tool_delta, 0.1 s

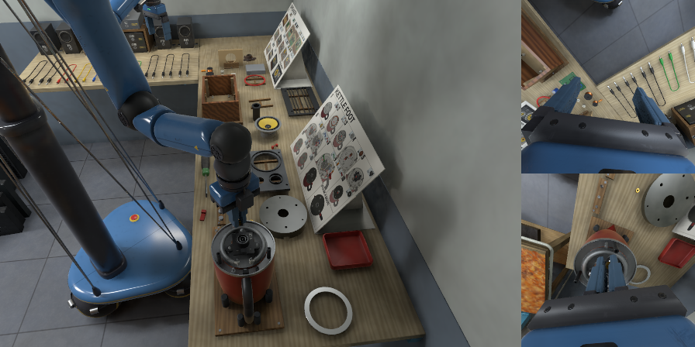R -53 602 460, 0 100 0, 80 0 60, 10. L -439 570 1437, 0 100 0, -80 0 60, 94. Base. Camera 841, 0 70 71, 100 0 0

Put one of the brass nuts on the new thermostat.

R499500500500500500490 L500500500 B500500500
